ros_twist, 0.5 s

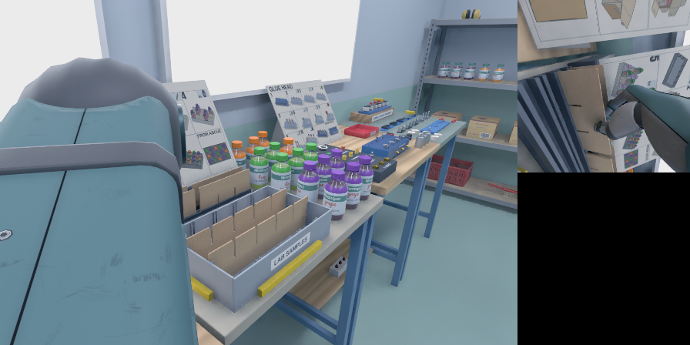R 136 -818 50, -42 -49 -77, 71 -70 6, 0, tips 15 41 124, 21 53 125, 6 54 125. Base. Camera 36 -110 412, -17 -91 -37, -99 17 3

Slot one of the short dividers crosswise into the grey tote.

twist: {linear: {x: 0.000, y: -0.001, z: 0.019}, angular: {x: 0.00, y: 0.00, z: 0.00}}
gripper: {position: 0.000}
thumb: {thumb_x: 0.000, thumb_y: 0.000, thumb_z: 0.000}
index: {index_x: 0.000, index_y: 0.000, index_z: 0.000}
middle: {middle_x: 0.000, middle_y: 0.000, middle_z: 0.000}
cmd_vel: {linear: {x: 0.000, y: 0.000}, angular: {z: 0.000}}
